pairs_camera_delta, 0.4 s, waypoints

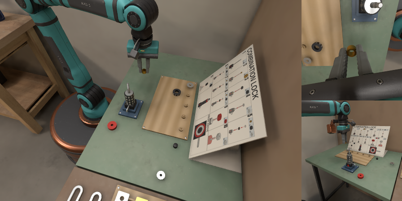R -27 -127 705, 0 62 78, -100 -5 5, 18. Camera 655, 0 -63 -78

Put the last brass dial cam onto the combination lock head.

position x=-63 y=+43 z=-38 rotation rx=-0.5 ry=-0.3 rz=+0.3 grip=-8
